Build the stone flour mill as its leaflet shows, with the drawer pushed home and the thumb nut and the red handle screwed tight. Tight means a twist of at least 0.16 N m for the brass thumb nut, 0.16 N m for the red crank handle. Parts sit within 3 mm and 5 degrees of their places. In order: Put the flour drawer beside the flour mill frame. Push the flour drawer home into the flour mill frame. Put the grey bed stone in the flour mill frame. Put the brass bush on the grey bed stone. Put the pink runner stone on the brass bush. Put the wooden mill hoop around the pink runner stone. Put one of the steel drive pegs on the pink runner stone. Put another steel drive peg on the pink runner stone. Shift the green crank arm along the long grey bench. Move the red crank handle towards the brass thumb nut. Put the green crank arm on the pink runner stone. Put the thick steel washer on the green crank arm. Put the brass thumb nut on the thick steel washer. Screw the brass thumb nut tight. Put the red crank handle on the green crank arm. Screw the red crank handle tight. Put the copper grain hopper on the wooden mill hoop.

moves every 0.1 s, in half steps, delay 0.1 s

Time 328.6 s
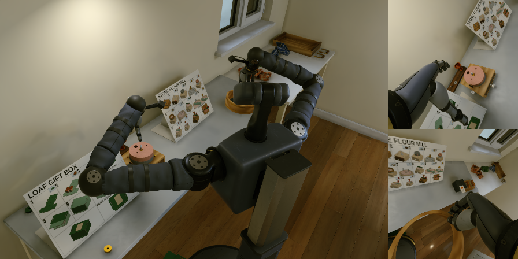C538 R570690586500598482496518598000t515538624i521553626m504552624r487547622l472550609e646667569 L451705508500600500539500408096t515528614i521379614m504378615r487378612l471382591e437683413

B510501575
Rr501497499 B511501578
B511501579
B511501579
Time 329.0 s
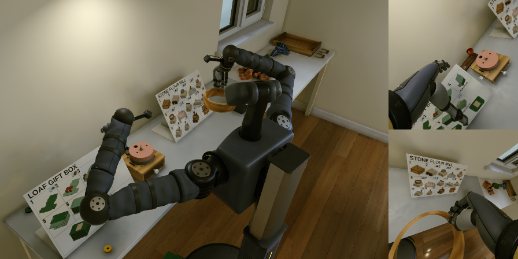C538 R538690586504598483475518595000t515538624i521553626m504552625r487548621l472550609e616666585 L439705484500600500558500418096t515528614i521379614m504378615r487378612l471382591e446683388

B510501577
B510501573
B509501567
B508501560
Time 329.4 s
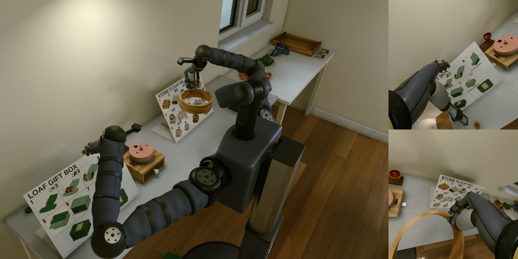C538 R502690576508598485452518586000t515538624i521553626m504552625r488547621l472550609e574666596 L432705453500600500577500436096t515528614i521379614m504378615r487378612l471382591e465683359

B507501551
B506501541
B504500530
R503500503 L501500502 B502500519
